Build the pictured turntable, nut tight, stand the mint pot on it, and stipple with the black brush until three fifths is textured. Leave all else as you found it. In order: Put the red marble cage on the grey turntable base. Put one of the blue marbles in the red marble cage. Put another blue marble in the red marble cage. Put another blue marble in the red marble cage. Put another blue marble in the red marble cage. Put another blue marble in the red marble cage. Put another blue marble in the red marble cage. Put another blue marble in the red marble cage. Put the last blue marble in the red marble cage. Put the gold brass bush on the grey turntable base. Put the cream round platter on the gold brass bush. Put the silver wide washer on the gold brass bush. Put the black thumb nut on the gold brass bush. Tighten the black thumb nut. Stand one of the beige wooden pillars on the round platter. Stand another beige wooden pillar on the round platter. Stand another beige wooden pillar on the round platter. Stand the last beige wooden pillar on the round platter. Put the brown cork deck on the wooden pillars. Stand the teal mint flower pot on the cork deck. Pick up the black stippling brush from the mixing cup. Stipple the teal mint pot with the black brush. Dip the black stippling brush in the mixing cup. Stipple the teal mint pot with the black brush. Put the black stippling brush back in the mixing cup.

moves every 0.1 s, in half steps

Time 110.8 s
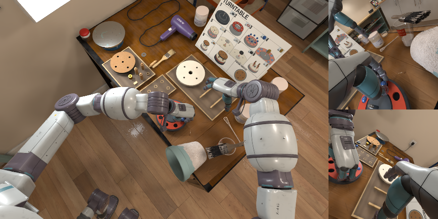C570 R556695340500600500440500580119t521486651i530630653m506630654e566643209 L518719321500600500402500480011t522459653i534428655m509427654e384700329

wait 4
Lt501498499i500502499
Lt500499500i500501500m500501500
L500502498t500501500i500499500m500499500
hold
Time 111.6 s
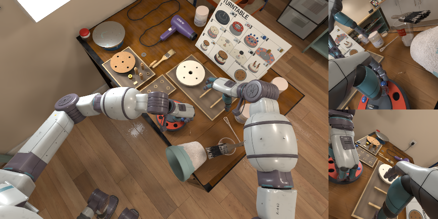C570 R556695340500600500440500580119t521486651i530630653m506630654e566643209 L517720321500600500402500480012t522460653i534427655m509426654e384700329

Lt500501500i500498500m500498500
Lt500501500m500498500
Lt500504500i500495500m500495500
Lt500506500i500492500m500494500
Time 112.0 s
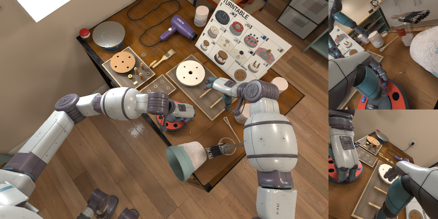C570 R556695340500600500440500580119t521486651i530630653m506630654e566643209 L517720321500600500402500480017t521462653i534425655m509424654e384700329

Lt500504500
Lm500497500
hold
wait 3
L500492500
